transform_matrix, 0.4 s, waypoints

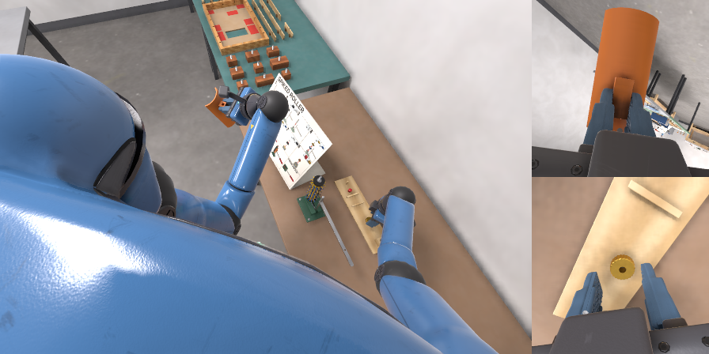R 545 -196 830, 0 0 -100, 100 -1 0, 44. L 471 408 1200, 14 82 -56, -95 -5 -32, 17. Base. Camera 85 33 1747, 39 23 -89, 51 -86 0
right matrix: 0.010 1.000 -0.004 0.545 1.000 -0.010 -0.001 -0.196 -0.001 -0.004 -1.000 0.830; gripper: 0.044
left matrix: 0.288 -0.947 0.138 0.471 -0.571 -0.055 0.819 0.408 -0.768 -0.315 -0.557 1.200; gripper: 0.017
base: 0.000 0.000 0.000

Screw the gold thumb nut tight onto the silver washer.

right matrix: 0.008 1.000 -0.002 0.545 1.000 -0.008 -0.001 -0.197 -0.001 -0.002 -1.000 0.827
left matrix: 0.289 -0.947 0.138 0.470 -0.571 -0.055 0.819 0.408 -0.769 -0.316 -0.557 1.200; gripper: 0.010
